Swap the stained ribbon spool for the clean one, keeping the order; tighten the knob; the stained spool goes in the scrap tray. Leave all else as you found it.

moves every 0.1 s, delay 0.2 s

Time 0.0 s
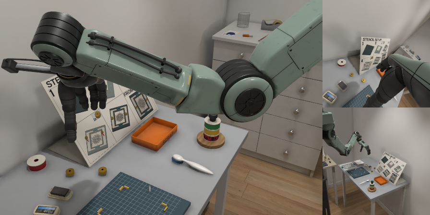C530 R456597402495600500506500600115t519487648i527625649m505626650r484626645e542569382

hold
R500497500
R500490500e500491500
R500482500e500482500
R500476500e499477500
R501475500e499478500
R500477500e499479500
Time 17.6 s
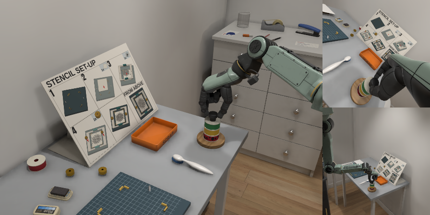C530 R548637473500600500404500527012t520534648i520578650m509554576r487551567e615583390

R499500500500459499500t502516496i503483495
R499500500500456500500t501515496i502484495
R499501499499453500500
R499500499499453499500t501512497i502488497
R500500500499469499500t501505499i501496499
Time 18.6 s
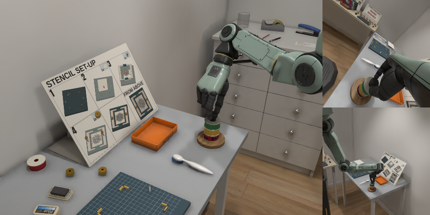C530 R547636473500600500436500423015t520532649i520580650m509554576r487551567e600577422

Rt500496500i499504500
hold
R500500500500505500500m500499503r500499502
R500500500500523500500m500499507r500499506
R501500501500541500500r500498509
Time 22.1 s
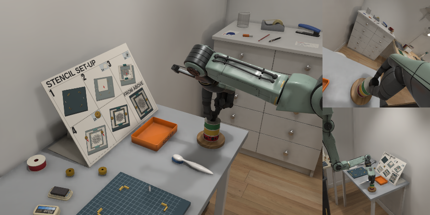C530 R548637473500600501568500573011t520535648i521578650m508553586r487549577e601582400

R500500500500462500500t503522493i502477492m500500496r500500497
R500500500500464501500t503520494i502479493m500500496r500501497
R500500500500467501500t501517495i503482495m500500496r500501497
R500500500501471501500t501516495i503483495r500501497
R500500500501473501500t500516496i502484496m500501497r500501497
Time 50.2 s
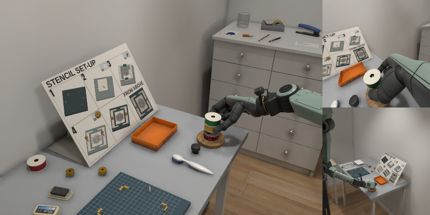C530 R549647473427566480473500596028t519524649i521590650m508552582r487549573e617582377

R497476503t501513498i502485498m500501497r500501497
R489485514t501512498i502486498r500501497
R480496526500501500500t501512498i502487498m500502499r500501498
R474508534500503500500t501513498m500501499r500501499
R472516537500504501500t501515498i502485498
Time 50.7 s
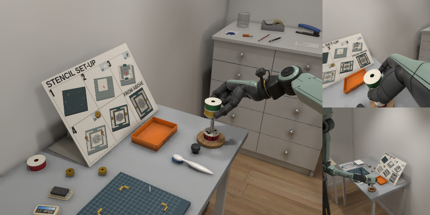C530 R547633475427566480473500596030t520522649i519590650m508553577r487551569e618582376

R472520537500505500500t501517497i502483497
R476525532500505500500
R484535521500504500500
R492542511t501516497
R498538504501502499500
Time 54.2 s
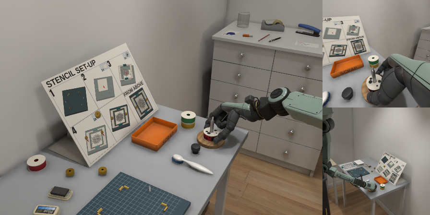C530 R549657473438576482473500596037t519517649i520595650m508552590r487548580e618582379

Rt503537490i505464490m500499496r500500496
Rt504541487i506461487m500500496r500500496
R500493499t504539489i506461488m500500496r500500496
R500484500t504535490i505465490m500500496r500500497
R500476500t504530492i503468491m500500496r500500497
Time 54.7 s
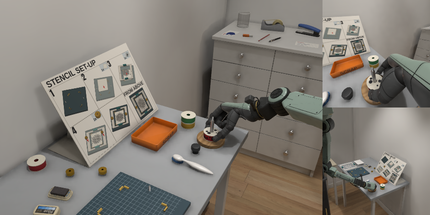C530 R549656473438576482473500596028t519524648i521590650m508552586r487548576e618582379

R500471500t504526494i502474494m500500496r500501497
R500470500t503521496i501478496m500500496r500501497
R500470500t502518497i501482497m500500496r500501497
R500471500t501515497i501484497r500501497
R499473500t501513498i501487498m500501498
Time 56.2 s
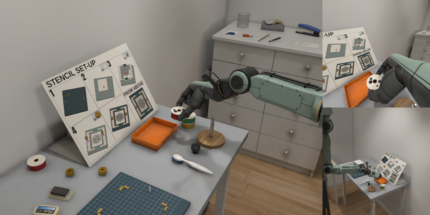C530 R517637476436577494491500600030t520523649i519590650m508554576r487552568e619583386

R460515503500508500500
R466516502500507500500
R477513502500505500500
R488509501t501519497i502482497
R496504500500501500500
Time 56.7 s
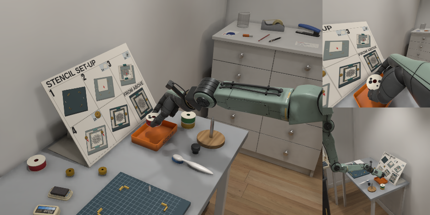C530 R497645478436577503505500600030t519523649i520590650m508554576r487552568e605582398

hold
Rt502518497
hold
R500504500t502516497i502484497
R500511500t501515497
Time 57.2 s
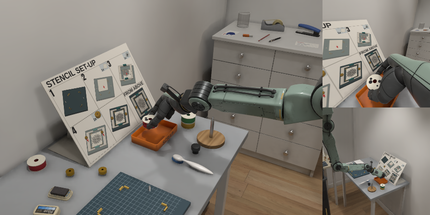C530 R495647478436577504506500600030t519523649i520590650m508554576r487552568e602582400

R500517500i502485497
R500522500t501516497i502484497
R500522500t501510499i501491499
R500517500t500502500i500499500
R500510499t500499500i500501500
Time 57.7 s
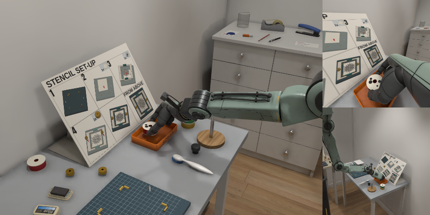C530 R495657479436577504506500600030t520522649i520590650m508554576r487552568e598581402

R500504499
Rt500499500i500501500
Rt500499500
Rt500496500i500504500
Rt500494500i500506500m500499506r500498505
Rm500498509r500497508
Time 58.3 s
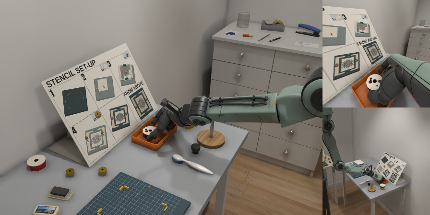C530 R495659478436577504506500600034t520520649i520593650m508554576r487552568e597581403

Rt500497500i500502500m500499510r500497508
R500492500m500500507r500499506
R500482500i500499500m500500505r500500504
R498470499m500500503r500500503
R494461496500501501500t500499500i500501500
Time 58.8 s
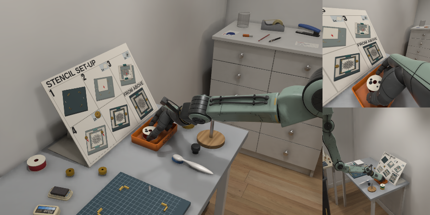C530 R495657478436577504506500600041t520515649i520598650m508552587r487549577e598581403

R483458490500502502500t500496500i500505500
R472462483501503502500t500494500i500506500
R465464479501503502500
R463465478500503502500
R463465478500503502500
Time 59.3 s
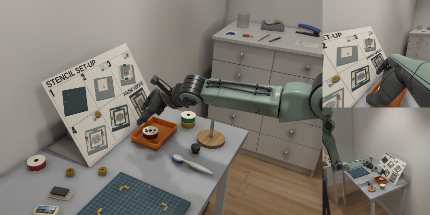C530 R486636473434575507510499599047t519510649i520602650m508552589r487549579e600581400

R464466478500503502500
R465466478500503503500
R464466478500503503500
R464466478500502502500
R464465478501502502500
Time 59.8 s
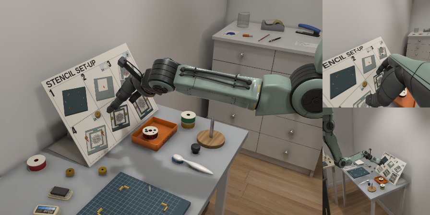C530 R466617461432572512517500599050t519509649i520603650m508552589r487549579e587579400

R464465478501503502500
R464465478500503502500
R464466478500503502500
R464466478500503502500
R464465478500503502500
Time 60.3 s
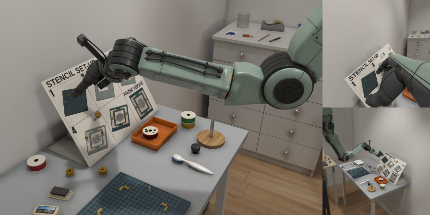C530 R446597449430569517523499597050t519509649i520603650m508552589r487549579e569572398

R464465478500503502500
R465465478501503502500
R465465478501503503500
R467468480500503503500
R471471482500503502500
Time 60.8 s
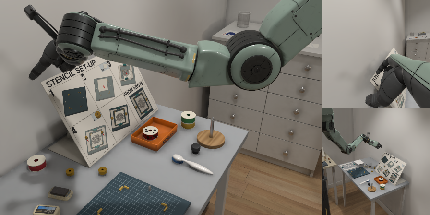C530 R426578437428566522529499596050t519509649i520603650m508552589r487549579e548558393

R478478486
R485485491500501501500
R493493496
hold
hold
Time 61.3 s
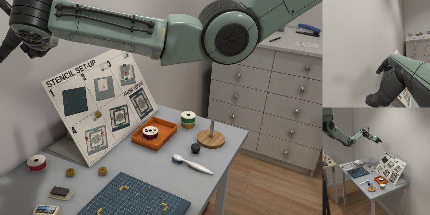C530 R413566430427563526533500594050t519509649i520603650m508552589r487549579e533542389

hold
hold
R500502500
R500506500e500506500
R500511500e500512500
R500514500e500516500
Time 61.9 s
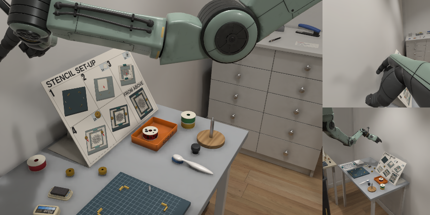C530 R413566429427563525533500594050t519509649i520603650m508552589r487549579e533542388

R500516500e500517500
R500520500e500518500
R500523500e500519500
R500523500e500520500
R500522500e500520500
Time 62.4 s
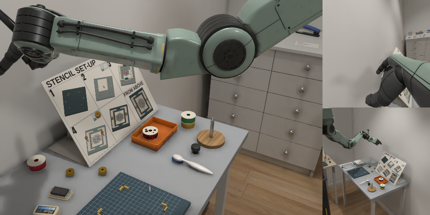C530 R413575429427563525533500594050t519509649i520603650m508552589r487549579e533550388

R500520500e500520500
R500519500e500520500
R500520500e500520500
R500520500e500520500
R500519500e500520500
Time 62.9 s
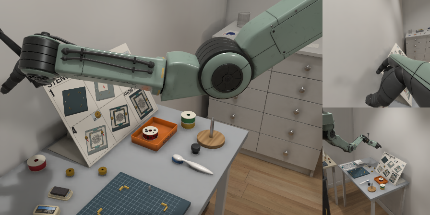C530 R413587429427563525533500594050t519509649i520603650m508552589r487549579e533561388

R500519500e500520500
R500519500e500520500
R501521500e500521500
R501520500e500521500
R500519500e500520500
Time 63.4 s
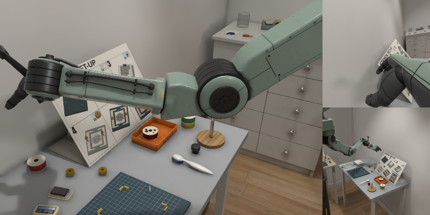C530 R413598429427563525533500594050t519509649i520603650m508552589r487549579e533572388

R500520500e500519500
R500519500e500519500
R500518500e500519500
R500518500e500519500
R500519500e500519500
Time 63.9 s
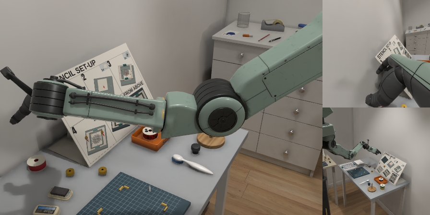C530 R413609429427563525533500594050t519509649i520603650m508552589r487549579e533583388

R500521500e500520500
R500520500e500520500
R500520500e500520500
R500519500e500520500
R500519500e500520500
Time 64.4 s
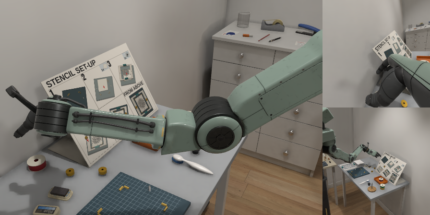C530 R413620429427563525533500594050t519509649i520603650m508552589r487549579e533594388

R500519500e500520500
R500521500e500520500
R500520500e500520500
R500520500e500520500
R500519500e500520500
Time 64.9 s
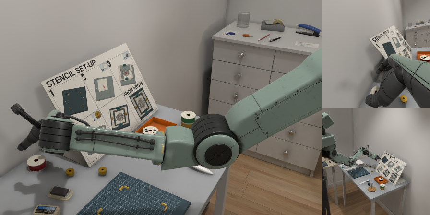C530 R413631429427563525533500594050t519509649i520603650m508552589r487549579e533605388

R500519500e500520500
R500520500e500520500
R500520500e500520500
R501518500e500520500
R501514500e500519500
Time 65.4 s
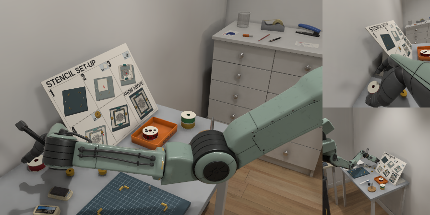C530 R413642429427563525533500594050t519509649i520603650m508552589r487549579e533616388

R500510500e499515500
R500506500e499509500
R500503500
hold
hold
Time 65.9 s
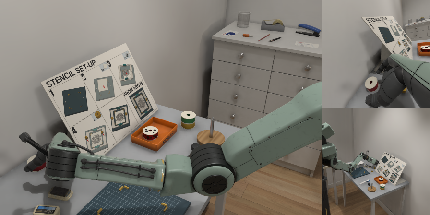C530 R413649429427563525533500594050t519509649i520603650m508552589r487549579e533625388

hold
R496506507t500501500i500499500
R491512514t500502500i500498500
R488518517t500504500i500496500
R488521517t500501500i500499500
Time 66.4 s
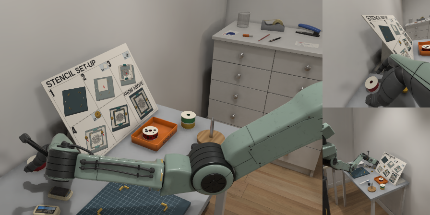C530 R412651431427563525533500594049t519509649i520603650m508552589r487549579e532624389

R490519513t500504500i500497500
R493515508t500506500i500494500
R497509503500500499500t500510500i500491500
R499504501t500511500i500489500
Rt500508499i500492499m500500499
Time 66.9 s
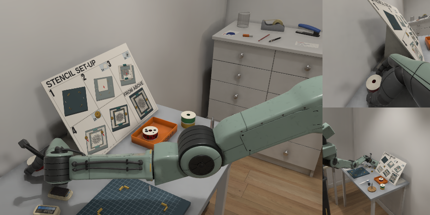C530 R406661438427563526533500594040t519515649i520597650m508552589r487549579e526615393

Rt502521496i503479496m500500497r500500497
Rt503536490i505464490m500500496
Rt504542487i506460487m500500496r500500496
Rt503540488m500500496r500500497
R500496498t503537489i505463489m500500496r500500497
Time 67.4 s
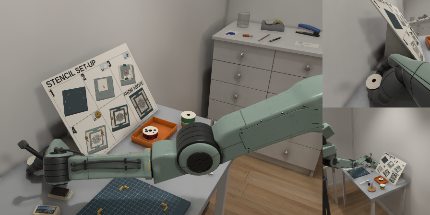C530 R406661438427564525533500594029t520522648i520590650m508552586r487549577e525613393

R499490496t503532491i505467491m500500496r500500497
R499486493t502527494i504472494m500500496r500501497
R499484490t501522496i503478496m500500496r500501497
R499487490t500518497i502482497m500500497r500501497
R499491493t500515497i502484497m500501497r500501497
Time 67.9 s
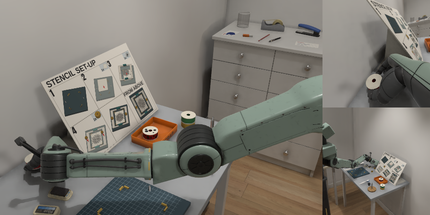C530 R406657436427564525533500594029t520523649i520590650m508552580r487549572e525614392

R499495496t500514498i502486498r500501497
Rm500501498r500501498
Rt501518497i503482497r500501499
Rt501521496i503481496
hold
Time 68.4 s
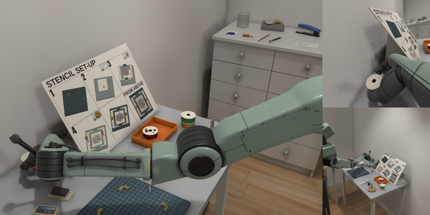C530 R405653433428564525533500594031t519521649i519590650m508554576r487551568e525613390

R501499500i502480496
R501496500t502523496i503479496e501499500
R500492500e501492500
R500487500e500487500
R500484500e500484500
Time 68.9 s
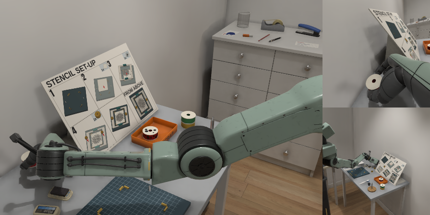C530 R405652433427564525533500594031t519521649i520589650m508554575r487551568e525613390

R500481500e501483500
R500478500e501483500
R500478500t502521496i502480496e501483500
R500480500e501483500
R500483500e501483500
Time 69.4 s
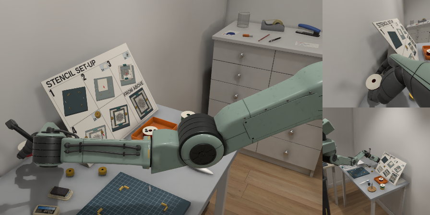C530 R405641433427564525533500594031t519522649i520590650m508554575r487551568e525605390

R500483500e501483500
R500483500e501483500
R500483500e501482500
R500482500e501482500
R500481500e501482500
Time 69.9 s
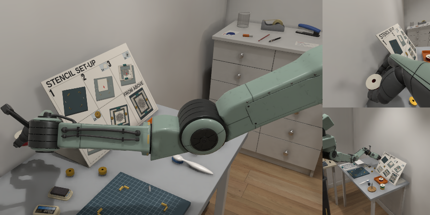C530 R405632433427564525533500594031t519522649i520590650m508554575r487551568e525596390

R500482500e501482500
R500484500e501482500
R500483500e501482500
R500482500e501482500
R500481500e501482500
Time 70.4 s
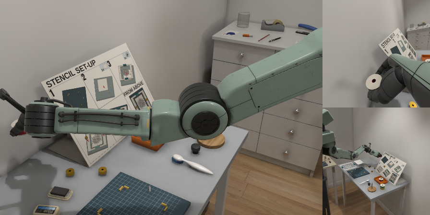C530 R405622433427564525533500594031t519522649i520590650m508554575r487551568e525586390

R500482500e501482500
R500482500e501482500
R500482500e501482500
R500483500e501482500
R500482500e501482500
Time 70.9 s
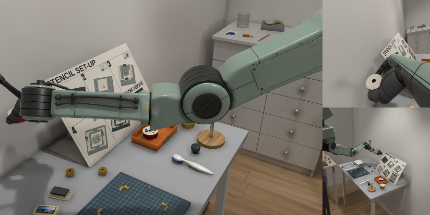C530 R405612433427564525533500594031t519522649i520590650m508554575r487551568e525576390

R500481500e501483500
R500483500e501483500
R501483500e501483500
R500482500e501482500
R500482500e500482500
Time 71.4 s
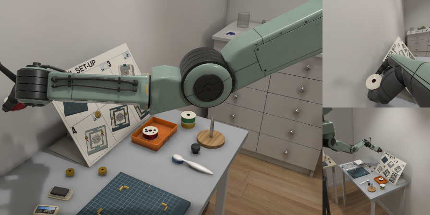C530 R405602433427564525533500594031t519522649i520590650m508554575r487551568e525566390

R500482500e500482500
R500482500e501482500
R500482500e501482500
R500482500e501482500
R500482500e501482500
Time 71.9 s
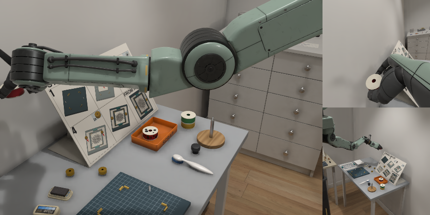C530 R405592433427564525533500594031t519522649i520590650m508554575r487551568e525556390

R500482500e501482500
R500483500e501482500
R500482500e501482500
R500482500e501482500
R500481500e501482500
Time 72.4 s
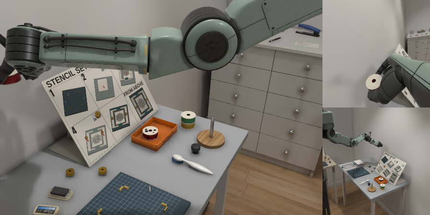C530 R405582433427564525533500594031t519522649i520590650m508554575r487551568e525546390

R500482500e501482500
R500483500e501482500
R500485500e501482500
R500487500e500482500
R500491500e500486500
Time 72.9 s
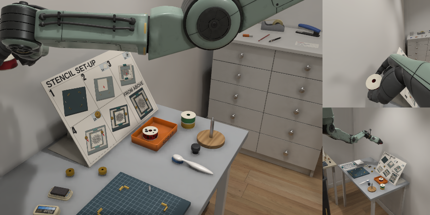C530 R405573433427564525533500594031t519522649i520590650m508554575r487551568e525536390

R501495500e501493500
hold
R500500500
hold
hold
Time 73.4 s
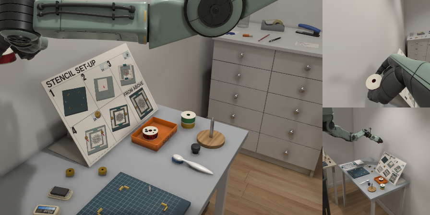C530 R405569433427564525533500594031t519522649i520590650m508554575r487551568e525530390

hold
R509503502500499500500
R518507505500498500500
R524510508500497500500
R527510509500496501500
R531513509500496501500
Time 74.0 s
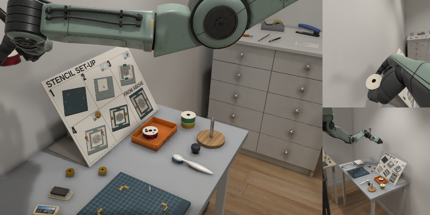C530 R409571434427564524531500595031t520522649i520590650m508554575r487551568e530538391

R535515510500496500500
R538516512500496500500
R543519513500495500500
R546520514500494500500
R549521515500494501500
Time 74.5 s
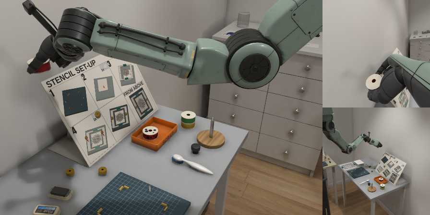C530 R427578439425564518524500597031t520522649i520590650m508554575r487551568e550559394

R549521515500495501500
R548521514501495500500
R548521514501494500500
R549521515500494500500
R549521515500494500500
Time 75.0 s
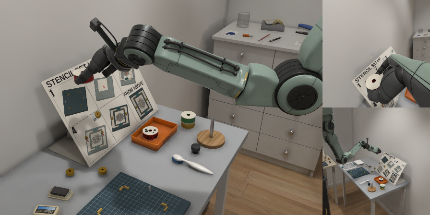C530 R454590447424564510513500599031t520522649i520590650m508554575r487551568e579576397

R548521514500494500500
R549522514500495500500
R549521514500495500500
R548521514500494500500
R549521515500494501500
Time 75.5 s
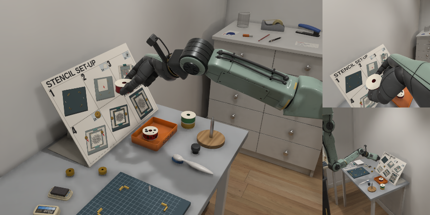C530 R481602454423564501501500600031t520522649i520590650m508554575r487551568e607582394

R549521515500495501500
R545520514500495500500
R541518512500496499500
R537517511500496499500
R536516511501496500500
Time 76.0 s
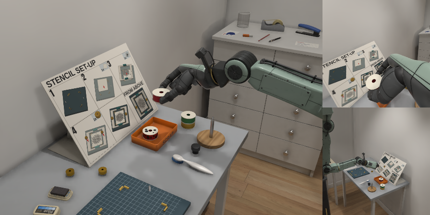C530 R507613462423564492490501599031t520522649i520590650m508554575r487551568e625582383

R536516511501496500500
R537516511500496500500
R537517511500495499500
R538517511500495499500
R538517511500495500500
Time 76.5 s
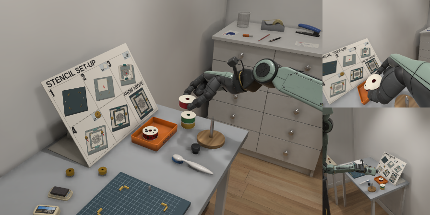C530 R528622467424564486482500598031t520522649i520590650m508554575r487551568e626581374

R537516511500495500500
R527515508
R514514504500498499500
R505510502
hold
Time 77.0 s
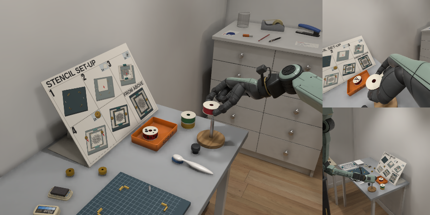C530 R548631473425563480474500597031t520522649i520590650m508554575r487551568e618581373

R500500500
hold
hold
R500506500
R500513500
